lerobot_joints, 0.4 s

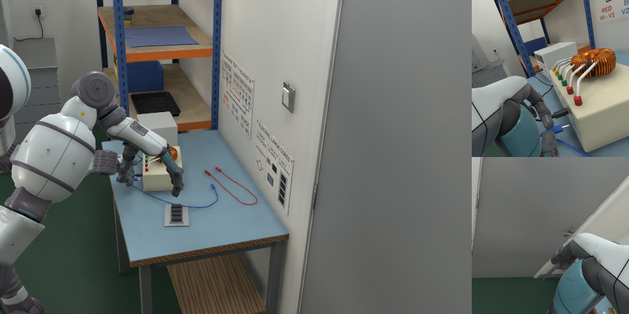R joints 79 32 -41 115 48 -113 53, 655 -111 1304, 0 0 -100, 100 0 0, 119, tips 21 -14 152, 30 130 154, 6 130 154. L joints -20 24 13 128 -26 -106 109, 282 572 843, 17 32 -93, 40 -89 -23, 0, tips 24 -44 134, 29 -68 137, 9 -56 78. Torso joints 554. Base. Camera 1094 -1122 1974, -19 86 -48, 97 24 4
{"right_j1.pos": 78.6, "right_j2.pos": 32.2, "right_j3.pos": -41.0, "right_j4.pos": 115.5, "right_j5.pos": 48.3, "right_j6.pos": -113.3, "right_j7.pos": 52.8, "right_grip.pos": 100, "right_thumb_x.pos": 21.3, "right_thumb_y.pos": -13.5, "right_thumb_z.pos": 151.9, "right_index_x.pos": 29.9, "right_index_y.pos": 129.6, "right_index_z.pos": 153.6, "right_middle_x.pos": 5.7, "right_middle_y.pos": 130.2, "right_middle_z.pos": 154.5, "left_j1.pos": -19.5, "left_j2.pos": 23.5, "left_j3.pos": 13.4, "left_j4.pos": 128.0, "left_j5.pos": -26.4, "left_j6.pos": -105.7, "left_j7.pos": 109.5, "left_grip.pos": 0, "left_thumb_x.pos": 23.8, "left_thumb_y.pos": -43.7, "left_thumb_z.pos": 133.7, "left_index_x.pos": 28.9, "left_index_y.pos": -68.3, "left_index_z.pos": 136.9, "left_middle_x.pos": 8.9, "left_middle_y.pos": -56.0, "left_middle_z.pos": 78.1, "t1.pos": 554.4, "forward.pos": 0.0, "left.pos": 0.0, "turn_left.pos": 0.0}

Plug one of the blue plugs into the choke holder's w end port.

{"right_j1.pos": 78.6, "right_j2.pos": 32.2, "right_j3.pos": -41.0, "right_j4.pos": 115.5, "right_j5.pos": 48.3, "right_j6.pos": -113.4, "right_j7.pos": 52.8, "right_grip.pos": 100, "right_thumb_x.pos": 21.3, "right_thumb_y.pos": -13.4, "right_thumb_z.pos": 152.0, "right_index_x.pos": 30.0, "right_index_y.pos": 129.5, "right_index_z.pos": 153.6, "right_middle_x.pos": 5.7, "right_middle_y.pos": 130.2, "right_middle_z.pos": 154.5, "left_j1.pos": -19.4, "left_j2.pos": 23.6, "left_j3.pos": 13.4, "left_j4.pos": 128.0, "left_j5.pos": -26.5, "left_j6.pos": -105.7, "left_j7.pos": 109.5, "left_grip.pos": 0, "left_thumb_x.pos": 26.5, "left_thumb_y.pos": -52.2, "left_thumb_z.pos": 130.2, "left_index_x.pos": 29.4, "left_index_y.pos": -59.3, "left_index_z.pos": 131.5, "left_middle_x.pos": 8.9, "left_middle_y.pos": -55.2, "left_middle_z.pos": 78.4, "t1.pos": 554.4, "forward.pos": 0.0, "left.pos": 0.0, "turn_left.pos": 0.0}
